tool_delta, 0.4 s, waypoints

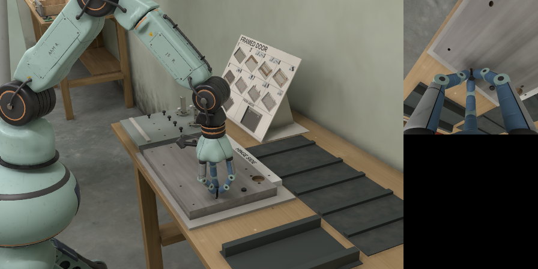R 2 647 1096, 0 100 -1, 78 0 62, 9, tips 0 -10 146, 12 7 146, -12 7 146. Base. Camera 699, -2 41 91, 100 5 0

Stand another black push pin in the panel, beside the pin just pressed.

R502499501500500500491t500507497i490495495m510495495 B500500500
